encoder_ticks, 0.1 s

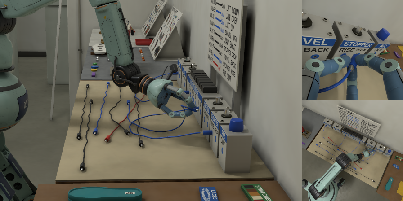R joints 18 51 104 20 -56 85, 623 -293 896, 78 -56 -29, -58 -82 3, 9, tips 0 -12 145, 12 7 145, -11 5 145. Torso joints 280. Base. Camera 401 -1763 1344, 7 96 -28, 100 -6 2
2253,2633,3234,2273,1407,3011,9,0,-12,145,12,7,145,-11,5,145,280,0,0,2048

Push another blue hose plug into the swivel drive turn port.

2269,2643,3259,2162,1373,2999,0,0,-1,139,-4,-3,135,4,-3,136,280,0,0,2048
